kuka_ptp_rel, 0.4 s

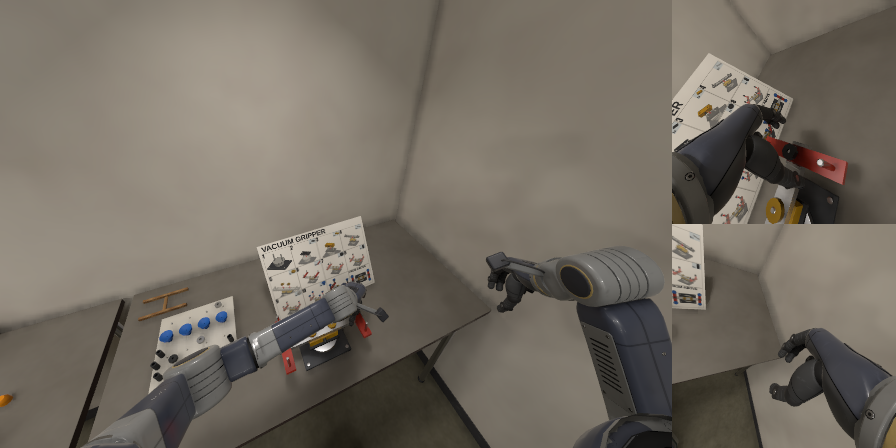R joints 82 51 -53 123 43 -105 27, 393 -391 369, 0 0 -100, 92 -39 0, 44, tips 15 18 124, 24 76 125, 6 76 125, -10 40 66, -22 39 59. L joints 1 44 -70 69 14 -55 45, 531 -102 129, 6 -3 -100, -91 42 -6, 90, tips 15 6 124, 24 -100 126, 7 -99 126, -10 -41 65, -21 -40 59. Torso joints 779. Base. Camera 120 -8 804, 79 -5 -61, -7 -100 0

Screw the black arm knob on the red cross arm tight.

R: PTP_REL {A1 -0.03, A2 0.00, A3 -0.02, A4 -0.05, A5 -0.02, A6 0.03, A7 -0.01}
R: GRIP(44.2)
L: PTP_REL {A1 -2.00, A2 0.66, A3 1.56, A4 -3.94, A5 -5.50, A6 5.00, A7 3.72}
L: GRIP(90.1)
L: SET_ring({ring_x 0.0, ring_y 1.1, ring_z 0.6})
L: SET_little({little_x 0.2, little_y 0.5, little_z 0.9})
